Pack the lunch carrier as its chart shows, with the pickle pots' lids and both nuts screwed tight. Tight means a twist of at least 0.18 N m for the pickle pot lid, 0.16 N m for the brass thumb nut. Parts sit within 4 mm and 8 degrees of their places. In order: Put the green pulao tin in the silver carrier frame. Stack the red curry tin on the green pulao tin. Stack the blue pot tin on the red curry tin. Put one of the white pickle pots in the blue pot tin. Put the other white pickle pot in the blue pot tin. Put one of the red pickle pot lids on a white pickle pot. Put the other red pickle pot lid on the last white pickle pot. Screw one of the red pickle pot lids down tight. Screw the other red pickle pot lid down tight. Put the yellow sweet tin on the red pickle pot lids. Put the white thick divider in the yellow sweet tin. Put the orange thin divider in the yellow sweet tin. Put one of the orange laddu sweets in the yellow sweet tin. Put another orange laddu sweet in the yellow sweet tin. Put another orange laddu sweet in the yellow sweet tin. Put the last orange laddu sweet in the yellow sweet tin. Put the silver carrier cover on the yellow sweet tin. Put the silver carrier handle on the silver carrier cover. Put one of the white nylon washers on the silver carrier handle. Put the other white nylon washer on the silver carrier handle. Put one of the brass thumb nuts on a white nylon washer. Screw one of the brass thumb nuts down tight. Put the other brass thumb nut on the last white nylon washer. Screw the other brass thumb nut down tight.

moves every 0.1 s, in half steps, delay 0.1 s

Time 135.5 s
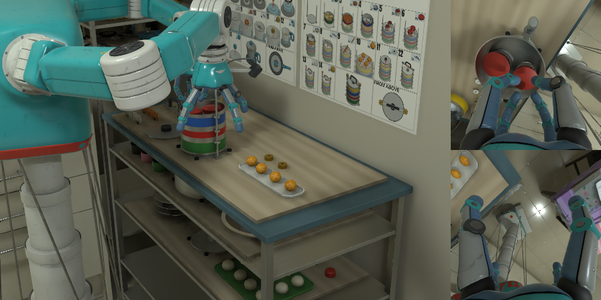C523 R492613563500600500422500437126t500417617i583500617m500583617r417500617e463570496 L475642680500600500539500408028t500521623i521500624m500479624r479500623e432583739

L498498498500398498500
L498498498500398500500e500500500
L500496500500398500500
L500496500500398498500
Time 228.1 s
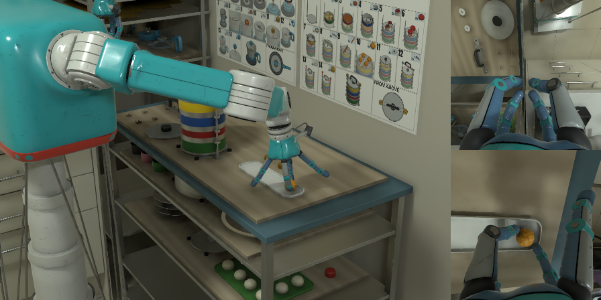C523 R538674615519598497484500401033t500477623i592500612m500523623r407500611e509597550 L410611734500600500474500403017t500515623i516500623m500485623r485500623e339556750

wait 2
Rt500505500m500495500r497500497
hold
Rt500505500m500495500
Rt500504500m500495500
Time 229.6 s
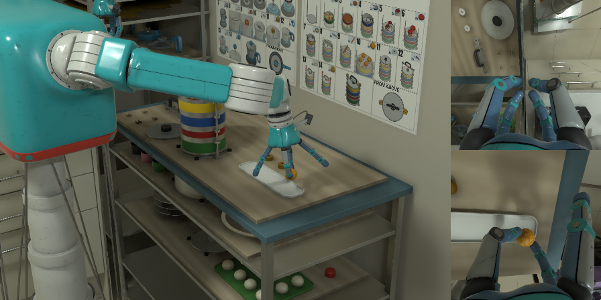C523 R538666615519598497485500401023t500482623i586500617m500519623r411500615e510593548 L410611734500600500474500403017t500515623i516500623m500485623r485500623e339556750

Ri497500502r502500501
hold
R493486505
R484470517i498500501r502500501
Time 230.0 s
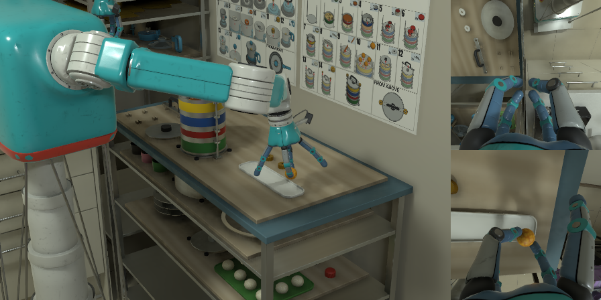C523 R538666615519598497484500401023t500482623i583500618m500519623r414500617e510593549 L410611734500600500474500403017t500515623i516500623m500485623r485500623e339556750

R473450532498502500500
R462432543r504500502
R455420550498502500500
R453416552496502502500
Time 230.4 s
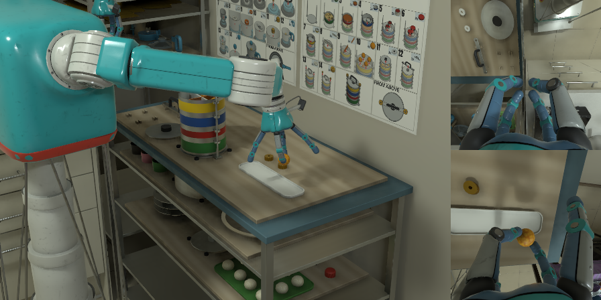C523 R531654622519598496484499401023t500482623i582500619m500519623r417500618e511588554 L410611734500600500474500403017t500515623i516500623m500485623r485500623e339556750

R453416552496502502500
R453414554496502502500
R453416552
R453416552498502500500
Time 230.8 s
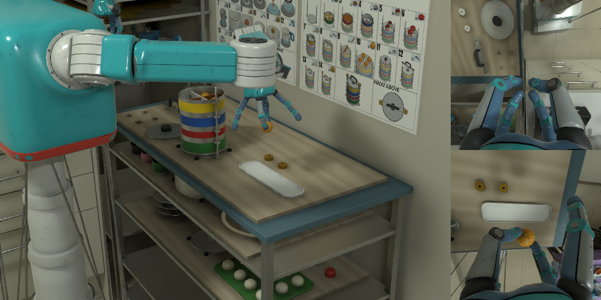C523 R521636634518598492482496402023t500482623i582500619m500519623r418500619e512581566 L410611734500600500474500403017t500515623i516500623m500485623r485500623e339556750

R449418555496502500500
R446426559496502502500e490452569
R442442565498502502500e483448575
R435462572500504500500e476460584
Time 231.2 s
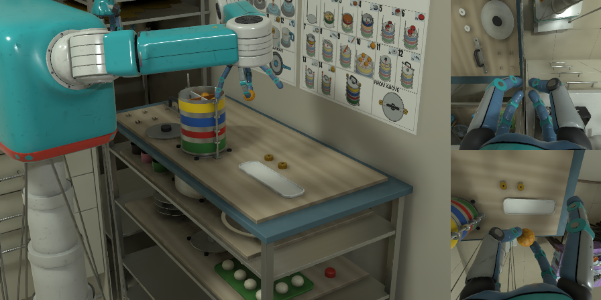C523 R510620646518598490481494402023t500482623i582500619m500519623r418500619e510571582 L410610734500600500474500403017t500515623i516500623m500485623r485500623e339556750

R429482576e470468586
R428492578e464476587
R426498579502502500500
R426500579
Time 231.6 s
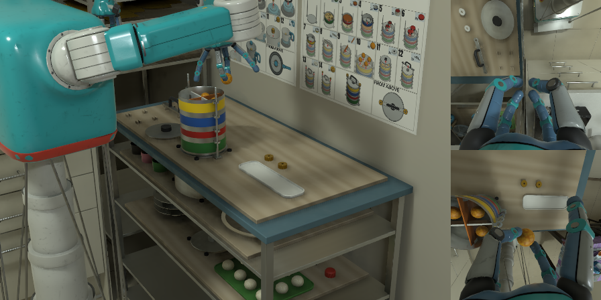C523 R494617663518598489479493402023t500482623i582500619m500519623r418500619e502567601 L410611734500600500474500403017t500515623i516500623m500485623r485500623e339556750

R428498580502502500500
R428500578500502498500
R433500570500502498500
R442498559
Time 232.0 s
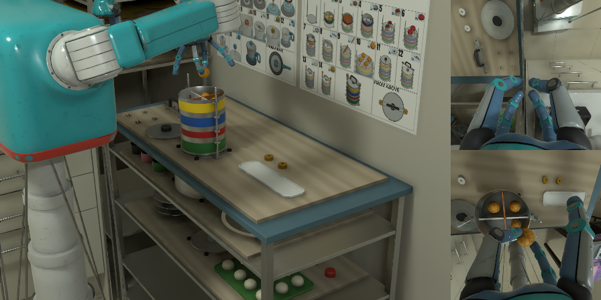C523 R479618681518598489477493403023t500482623i582500619m500519623r418500619e489567619 L410611734500600500474500403017t500515623i516500623m500485623r485500623e339556750

R462508541502502500500
R478524522
R491538509
R496542502
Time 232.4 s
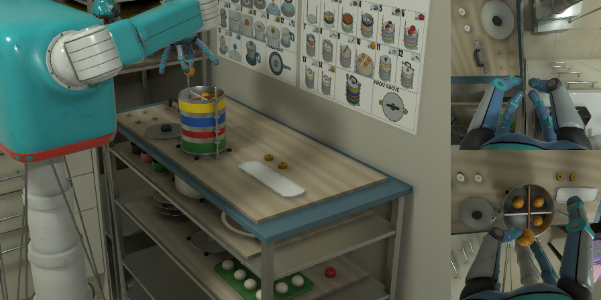C523 R471622689518598489476493403023t500482623i582500619m500519623r418500619e483570625 L410611734500600500474500403017t500515623i516500623m500485623r485500623e339556750

R498532500
R498512498
hold
hold
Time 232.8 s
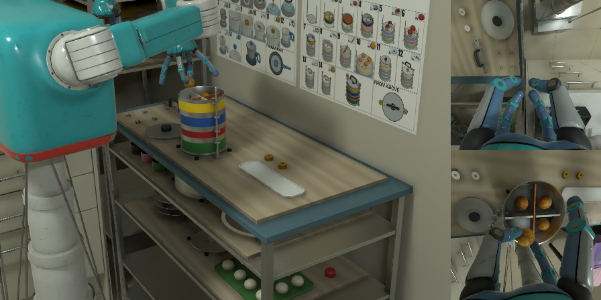C523 R471628689518598489476494403023t500482623i582500619m500519623r418500619e484573625 L410611734500600500474500403017t500515623i516500623m500485623r485500623e339556750

hold
hold
R498514498
R496532498
R494540497
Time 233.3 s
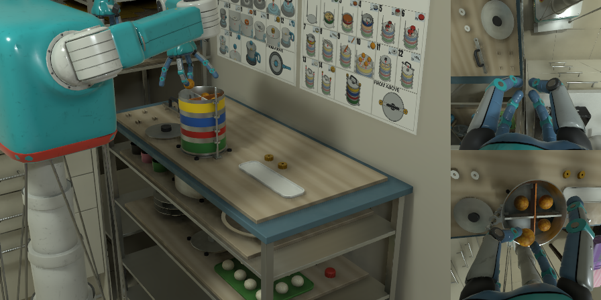C523 R471632689518598489476494403023t500482623i582500619m500519623r418500619e484575625 L410611734500600500474500403017t500515623i516500623m500485623r485500623e339556750

R494538497
R496532498
R498522498
R498518498
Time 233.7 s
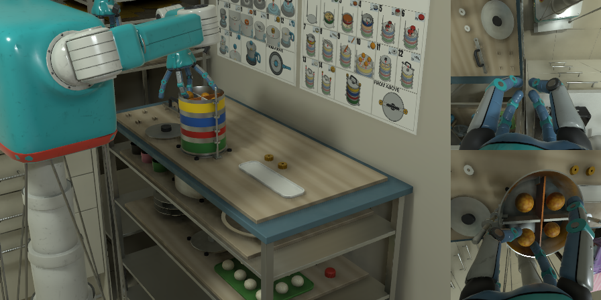C523 R470640688518598489476494403023t500482623i582500619m500519623r418500619e484579625 L410611734500600500474500403017t500515623i516500623m500485623r485500623e339556750

R498516498
R498508498
hold
hold
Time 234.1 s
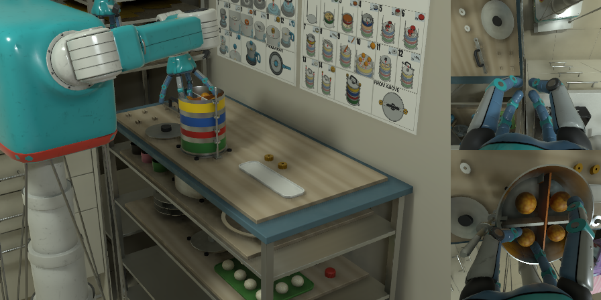C523 R470642688518598489476494403023t500482623i582500619m500519623r418500619e483580625 L410611734500600500474500403017t500515623i516500623m500485623r485500623e339556750

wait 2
Rt500503499m500496499
R500496500t500501500m500499500
R500494500t500498500m500502500
Rt500497500m500503500
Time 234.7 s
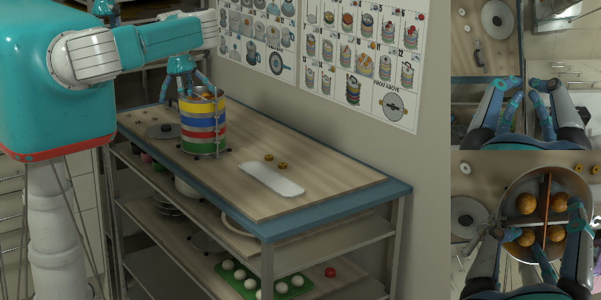C523 R470642688518598489476494403025t500482624i582500619m500520624r418500619e483580625 L410611734500600500474500403017t500515623i516500623m500485623r485500623e339556750

R498494500t500496499m500504499
R498490498t500496500
R498476498502500500500t500496500i501500499r499500499
R498462500502500502500
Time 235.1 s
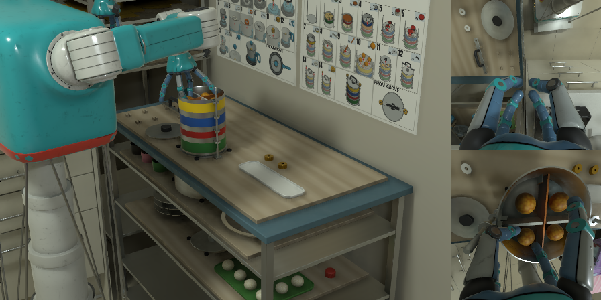C523 R470640688518598490476494403032t500477623i582500619m500523623r418500619e484579625 L410611734500600500474500403017t500515623i516500623m500485623r485500623e339556750

R500450498503500506500t500499500i505500497r495500497
R502442498507500511500
R500430498510500517500i506500496r494500497
R500424498512500519500i508500495r493500496
